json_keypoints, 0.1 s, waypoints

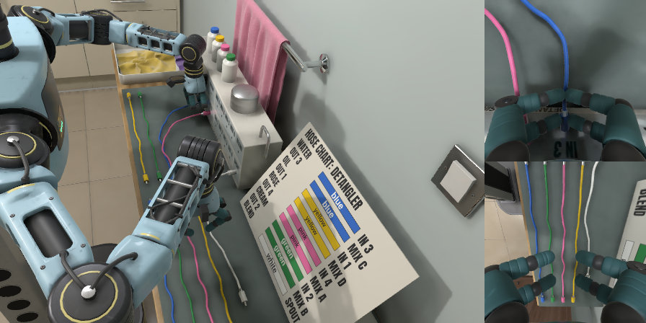R 362 -261 907, 0 0 -100, 100 0 0, 24, tips 19 -20 109, 19 20 109, -19 20 109, -19 -20 109. L 503 285 821, 5 0 -100, 1 100 0, 0, tips 19 6 110, 19 -8 110, -19 -12 107, -19 11 107. Base. Camera 224 -723 1590, 31 65 -69, 93 -34 10
{"right": {"points": [362.0, -261.2, 1027.2, 340.2, -261.3, 907.1, 384.2, -261.4, 907.2], "thumb": [18.6, -20.0, 109.0], "index": [18.6, 20.3, 109.3], "middle": [-18.6, 20.3, 108.9], "ring": [-18.6, -20.3, 109.3]}, "left": {"points": [497.2, 284.6, 941.1, 503.0, 294.6, 821.3, 502.8, 274.6, 821.2], "thumb": [18.6, 6.5, 109.7], "index": [18.6, -7.5, 109.8], "middle": [-18.6, -11.9, 107.4], "ring": [-18.6, 10.8, 107.0]}, "base": [0.0, 0.0, 0.000]}

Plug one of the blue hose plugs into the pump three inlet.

{"right": {"points": [362.3, -261.5, 1027.3, 339.5, -261.1, 907.4, 384.3, -261.6, 907.2], "thumb": [18.6, -20.4, 109.0], "index": [18.6, 20.8, 108.8], "middle": [-18.6, 20.6, 108.8], "ring": [-18.6, -20.9, 108.6]}, "left": {"points": [494.0, 284.1, 941.2, 498.7, 294.1, 821.3, 498.8, 274.1, 821.3], "thumb": [18.6, 2.5, 106.7], "index": [18.6, -1.5, 105.9], "middle": [-18.6, -8.9, 106.4], "ring": [-18.6, 7.8, 106.0]}, "base": [-0.3, -0.2, 0.000]}
